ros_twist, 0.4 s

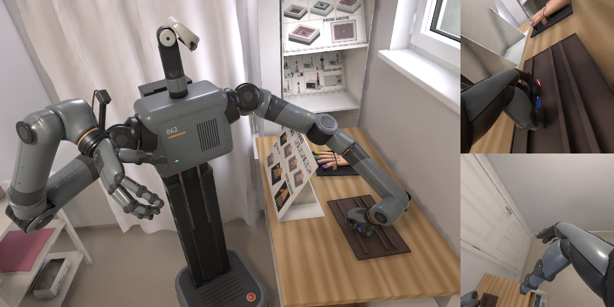R 449 -188 575, 23 77 -59, 88 -43 -22, 96, tips 17 -13 122, 29 106 123, 6 107 125, -18 107 121. L 428 475 4, 0 0 -100, 100 0 0, 18, tips 17 -22 107, 26 -70 108, 6 -44 75, -13 -40 67. Base. Camera 965 -244 953, -76 33 -56, 46 88 -11

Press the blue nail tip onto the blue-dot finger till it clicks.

right_twist: {linear: {x: 0.000, y: 0.000, z: 0.000}, angular: {x: 0.00, y: 0.00, z: 0.00}}
right_gripper: {position: 0.096}
right_thumb: {thumb_x: 0.000, thumb_y: 0.000, thumb_z: 0.000}
right_index: {index_x: 0.000, index_y: 0.000, index_z: 0.000}
right_middle: {middle_x: 0.000, middle_y: 0.000, middle_z: 0.000}
right_ring: {ring_x: 0.000, ring_y: 0.000, ring_z: 0.000}
left_twist: {linear: {x: -0.002, y: -0.003, z: 0.007}, angular: {x: 0.01, y: 0.00, z: -0.22}}
left_gripper: {position: 0.018}
left_thumb: {thumb_x: 0.000, thumb_y: 0.000, thumb_z: 0.000}
left_index: {index_x: 0.000, index_y: 0.000, index_z: 0.000}
left_middle: {middle_x: 0.000, middle_y: 0.000, middle_z: 0.000}
left_ring: {ring_x: 0.000, ring_y: 0.000, ring_z: 0.000}
cmd_vel: {linear: {x: 0.000, y: 0.000}, angular: {z: 0.000}}
